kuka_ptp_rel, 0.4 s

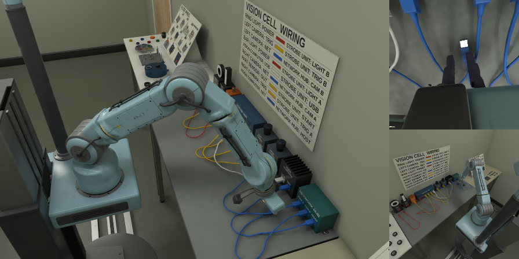R joints 30 49 1 99 23 24 -69, 586 -255 27, 30 4 -95, 13 -99 0, 21. Torso joints 513. Base. Camera 164 -847 863, 22 76 -61, 96 -29 -1

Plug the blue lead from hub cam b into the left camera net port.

PTP_REL {A1 0.73, A2 0.62, A3 -0.15, A4 -1.45, A5 -0.76, A6 1.16, A7 -0.50}
